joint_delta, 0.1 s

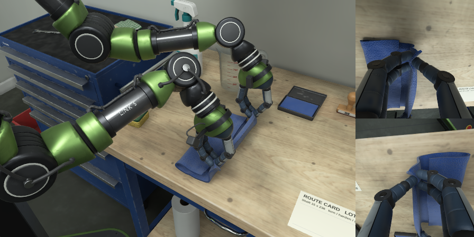R joints -27 9 94 -42 -86 -113, 541 -86 965, 7 -6 -100, -72 69 -9, 0, tips 0 -4 145, 12 11 146, -12 11 146. L joints -10 27 68 28 -58 139, 691 66 965, 7 -7 -100, 72 -69 10, 0, tips 0 3 145, 12 -12 146, -12 -12 147. Torso joints 764. Camera 409 -573 1520, 7 76 -64, 99 -15 -7

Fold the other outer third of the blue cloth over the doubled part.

R492496502491498507500t500523486i500482492m500482492 L503492512504499496500t500478486i500517493m500518492
